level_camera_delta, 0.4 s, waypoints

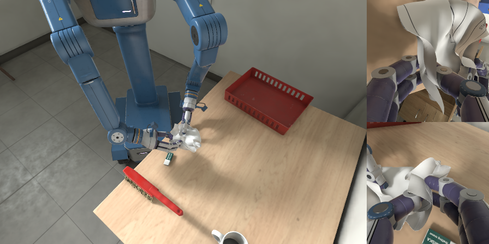R -38 724 446, 92 39 5, 14 -20 -97, 0, tips 0 -6 146, 12 4 147, -12 5 147. L -9 761 532, -20 51 -84, 4 -85 -53, 0, tips 0 7 147, 12 -5 148, -12 -5 148. Camera 799, -1 80 61, 100 2 0

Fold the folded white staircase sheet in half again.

R502508498532515501501t500516491i500486494m500488494 L504494508507489521500t500485493i500511495m500512495
